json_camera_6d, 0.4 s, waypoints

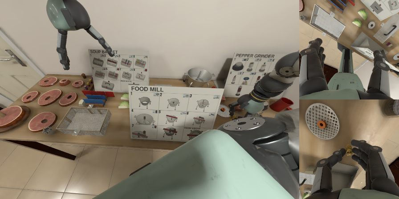R 462 90 539, 1 67 75, 38 69 -62, 15, tips 0 -17 145, 23 13 146, 0 15 147, -23 13 146. L -211 -150 349, 0 64 77, 89 -34 29, 126, tips 0 76 145, 23 -74 147, 0 -74 147, -23 -74 147. Base. Camera 567, 0 -64 -77
{"right": {"position": [0.462, 0.090, 0.539], "rotation": [0.925, -0.290, 0.244, 0.379, 0.687, -0.621], "gripper": 0.015, "thumb": [0.000, -0.017, 0.145], "index": [0.023, 0.013, 0.146], "middle": [0.000, 0.015, 0.147], "ring": [-0.023, 0.013, 0.146]}, "left": {"position": [-0.211, -0.150, 0.349], "rotation": [-0.450, -0.684, 0.574, 0.893, -0.345, 0.289], "gripper": 0.126, "thumb": [0.000, 0.076, 0.145], "index": [0.023, -0.074, 0.147], "middle": [0.000, -0.074, 0.147], "ring": [-0.023, -0.074, 0.147]}, "base": [0.000, 0.000, 0.000]}

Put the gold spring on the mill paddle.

{"right": {"position": [0.434, -0.018, 0.564], "rotation": [0.999, 0.025, -0.021, -0.032, 0.745, -0.666], "gripper": 0.012, "thumb": [0.000, -0.016, 0.145], "index": [0.023, 0.013, 0.146], "middle": [0.000, 0.014, 0.147], "ring": [-0.023, 0.013, 0.146]}, "left": {"position": [-0.211, -0.150, 0.350], "rotation": [-0.450, -0.684, 0.574, 0.893, -0.344, 0.290], "gripper": 0.126, "thumb": [0.000, 0.076, 0.145], "index": [0.023, -0.074, 0.147], "middle": [0.000, -0.074, 0.147], "ring": [-0.023, -0.074, 0.147]}, "base": [0.000, 0.000, 0.000]}
